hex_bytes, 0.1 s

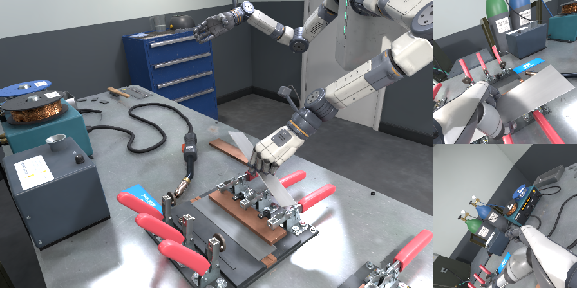R -33 148 1198, -17 11 -98, -96 20 19, 96, tips 15 -12 123, 21 106 124, 4 106 125, -13 107 122, -28 104 102. L 76 442 694, -25 93 26, 84 7 54, 22, tips 15 -19 124, 15 -67 124, 7 -45 62, -10 -43 56, -22 -42 51. Camera 547, -4 46 89, 100 8 0

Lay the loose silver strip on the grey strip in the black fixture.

8008008008008008000008008008008008008008008008008008008008008008007B96EA7F08078017DBEFA800800800800800800800800800800800800800800800
